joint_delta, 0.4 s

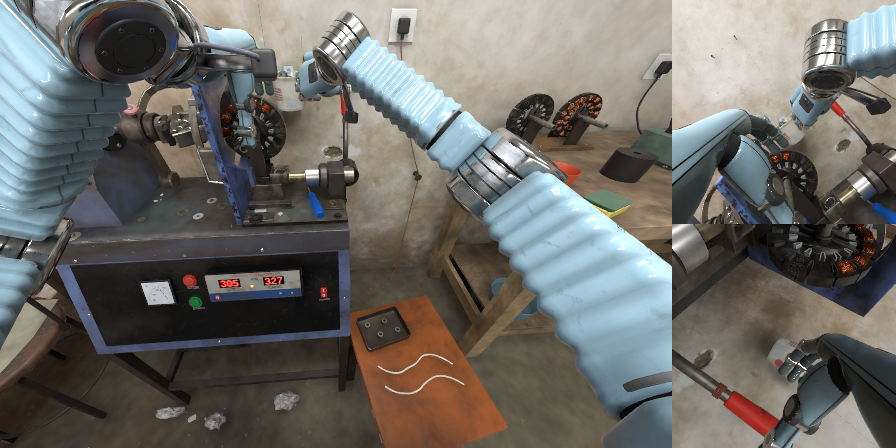R joints 95 31 -42 64 29 -60 -45, 832 -48 1117, 71 -66 -26, 62 75 -22, 99, tips 16 31 129, 25 146 127, 6 147 127, -11 148 122, -28 150 106. L joints 80 48 -20 126 37 -106 53, 580 89 1140, 34 -3 -94, -94 8 -34, 108, tips 16 -23 126, 25 -155 127, 6 -155 127, -11 -156 122, -28 -156 103. Torso joints 281. Camera 170 -6 1246, 76 -6 -65, -7 -100 0

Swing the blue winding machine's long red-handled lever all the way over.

R507502525521491473490501i500500500m500500500r500500500 L521489519503503470489500 T482
